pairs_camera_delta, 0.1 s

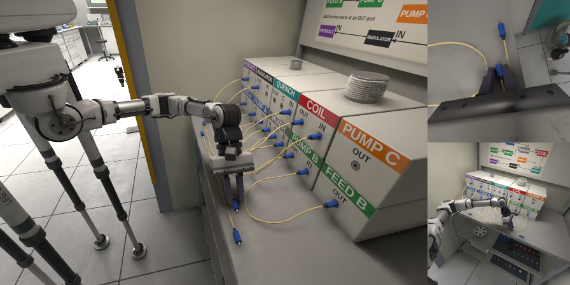R 58 152 535, 12 99 5, -98 12 -17, 19. Base. Camera 454, 0 -83 -56

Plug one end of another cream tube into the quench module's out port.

position x=-1 y=+7 z=+4 rotation rx=+0.1 ry=+0.0 rz=-0.1 grip=-1 | base forward=+0 left=+0 turn_left=+0.0
